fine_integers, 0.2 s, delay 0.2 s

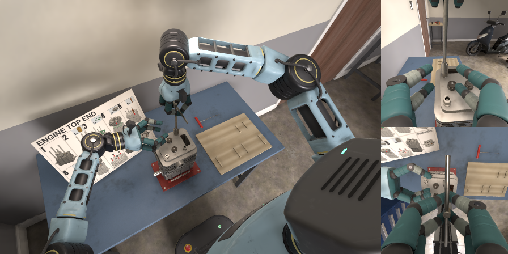R 492 17 414, 0 0 -100, 2 -100 0, 0, tips 19 2 126, 19 8 132, -19 7 132, -19 1 127. L 500 73 300, -9 -96 -26, -100 10 0, 38, tips 19 27 131, 19 -27 131, -19 -27 131, -19 27 131. Base. Camera 144 194 923, 44 -31 -84, -50 -86 6
49176,1674,41389,31403,300,44,0,1857,178,12647,1857,790,13226,-1857,734,13221,-1857,106,12671,49993,7270,30008,13212,-14498,10072,3832,1888,2722,13106,1857,-2730,13137,-1857,-2690,13132,-1857,2694,13104,0,0,0

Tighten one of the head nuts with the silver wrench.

49170,1662,41402,31402,302,48,0,1857,878,12047,1857,-2210,10826,-1857,-2166,10821,-1857,1906,11171,50035,7563,29999,13193,-14515,10056,3954,1889,2770,13102,1857,-2830,13128,-1857,-2794,13152,-1857,2776,13097,5,-15,-1
